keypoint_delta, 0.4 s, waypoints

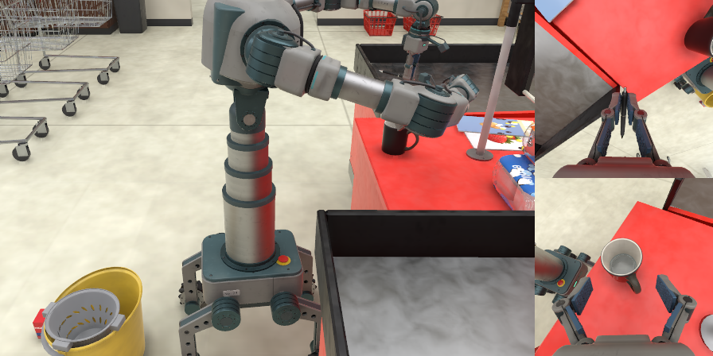R 431 591 1334, -35 71 62, 87 0 49, 96. L 479 519 1584, -7 99 7, -70 0 -71, 11. Base. Camera 1405, 0 50 86, 100 1 0

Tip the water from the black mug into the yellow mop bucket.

R488521516500500501500499501 L500500500507500507493500492
